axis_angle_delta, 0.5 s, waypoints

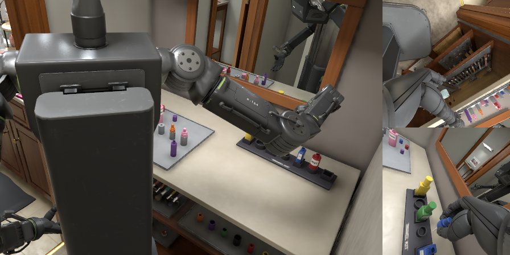R 197 -707 996, 0 1 -100, 99 -14 0, 13, tips 13 24 104, 20 50 106, 5 51 105, -9 36 47, -18 35 43. L 146 114 815, 64 -73 22, -5 25 97, 81, tips 13 10 103, 18 -89 104, 3 -90 105, -11 -90 102, -24 -88 86. Base. Camera -620 -2 1621, 78 -28 -56, -28 -96 8

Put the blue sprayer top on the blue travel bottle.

right position: -2.9 -4.0 -2.0; rotation: -0.69 0.48 -0.55 0.7; gripper: 0.0; thumb: 0.1 1.6 -0.5; index: -0.2 -1.1 -0.4; middle: 0.0 -0.5 -0.2; ring: 0.0 0.0 0.0; little: 0.0 0.0 0.0
left position: 0.0 0.0 0.0; index: 0.0 0.0 0.0
base: 0.0 0.0 0.0
